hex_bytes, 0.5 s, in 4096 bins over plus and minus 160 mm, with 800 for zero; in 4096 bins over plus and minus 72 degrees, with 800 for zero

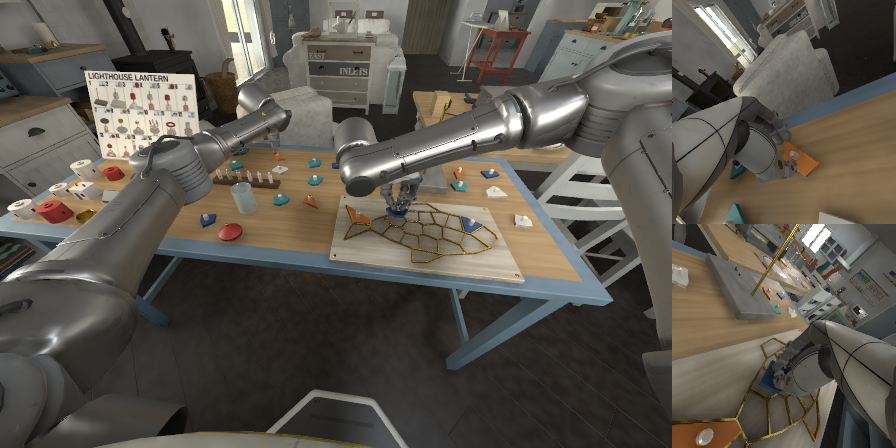R 163 384 445, 16 99 -4, 92 -14 38, 1, tips 17 40 134, 26 58 136, 6 56 135, -12 47 61. L -234 410 819, -1 100 6, 18 6 -98, 35, tips 14 -25 134, 26 -76 136, 7 -76 136, -11 -43 71. Base. Head 7 45. Camera 442, 0 72 70, 100 0 0

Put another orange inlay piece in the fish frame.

80E7EA8957FB804806FFF8007D980D80381180680481A80F800800800800800800800800800AA2800800800800800800800800800800800800800800800800800
